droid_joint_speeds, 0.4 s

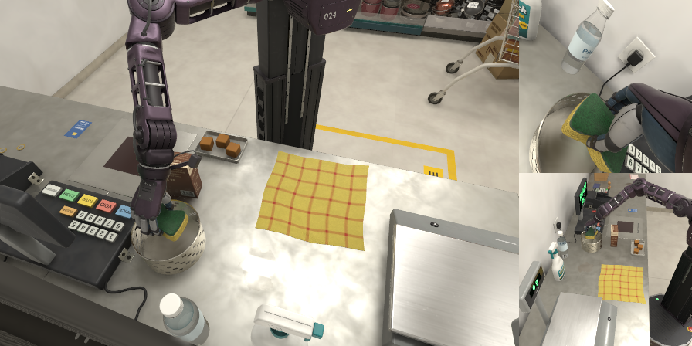R joints 20 92 -54 78 63 -29 58, 373 -623 125, 0 0 -100, 71 -71 0, 39, tips 14 10 105, 17 62 106, 3 60 105, -11 57 103, -23 57 92. Torso joints 795. Camera 778 -568 717, -56 26 -78, 46 89 -3

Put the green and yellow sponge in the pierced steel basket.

[-0.08, -0.34, -0.06, -0.34, -0.24, 0.19, 0.10, 0.75, 0.001, 0.006, -0.002, 0.000, -0.003, -0.001, 0.000, 0.000, 0.000, 0.000, 0.000, 0.000, 0.000, 0.000, 0.000, 0.000]
